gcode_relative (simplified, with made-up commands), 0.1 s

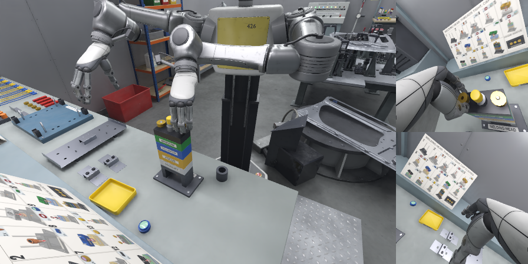R 602 -399 325, 0 0 -100, 97 -26 0, 104, tips 9 -10 133, 25 112 135, 7 113 135, -11 113 131. L 628 -119 261, 0 0 -100, -97 -23 0, 20, tips 16 -33 133, 25 -69 136, 6 -69 136, -12 -62 132. Base. Camera 1070 83 570, -78 -26 -57, -30 95 -4

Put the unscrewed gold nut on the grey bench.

T2 G91 G1 X0.3 Y0.2 Z5.8 A-0.1 B0.0 C1.6 S5.8
T2 M100 (thumb) -0.9 5.6 1.9
T2 M100 (index) 0.1 -2.6 1.2
T2 M100 (middle) 0.2 -1.5 0.5
